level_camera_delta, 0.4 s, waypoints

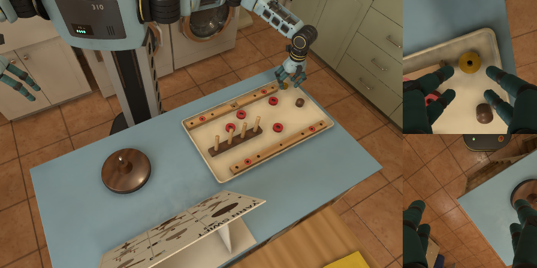R -527 582 526, 0 100 0, 100 0 -6, 112, tips 19 -66 131, 19 66 131, -19 66 131, -19 -66 131. L 360 841 810, 0 100 0, 99 0 17, 40, tips 19 28 131, 19 -28 131, -19 -28 131, -19 28 131. Base. Camera 1689, 0 83 55, 100 -1 0

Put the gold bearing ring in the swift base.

R500500500500500500500 L498533499500505500499t500499500i500501500m500500500r500500500 B500500500
